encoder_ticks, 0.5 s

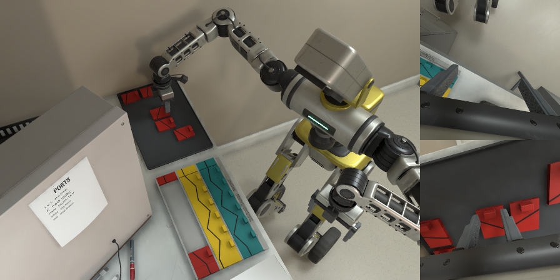R joints 54 105 -70 98 97 -73 13, 281 -563 40, 0 0 -100, 33 95 0, 38. L joints 102 60 -76 130 -70 104 -106, 309 209 197, 0 0 -100, 0 100 0, 110. Torso joints 296. Base. Camera 872 309 1176, -42 -44 -80, -72 69 1
2662,3240,1246,3165,3149,1212,2196,38,3207,2728,1182,3526,1257,3233,836,110,296,0,0,2048

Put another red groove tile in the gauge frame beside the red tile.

2654,3234,1232,3161,3145,1234,2197,38,3207,2728,1181,3526,1256,3233,836,110,296,0,0,2048
